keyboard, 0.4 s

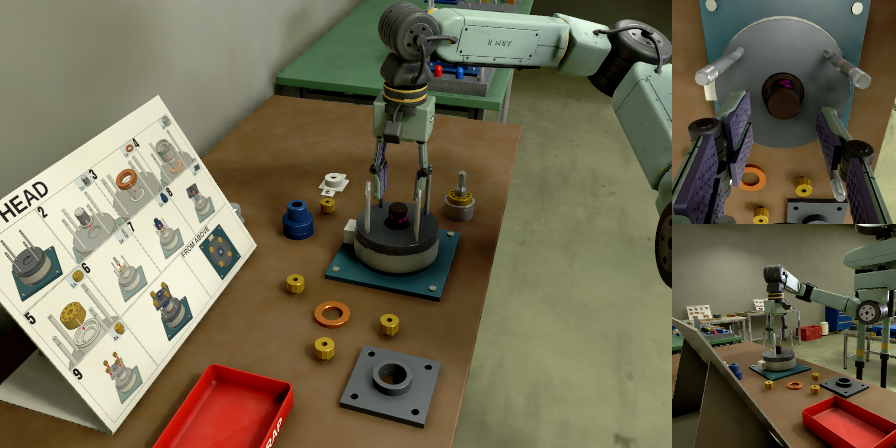R 98 503 875, 0 100 0, 95 0 -31, 49. Base. Camera 643, 0 55 84, 100 1 0

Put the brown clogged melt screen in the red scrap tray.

> f5
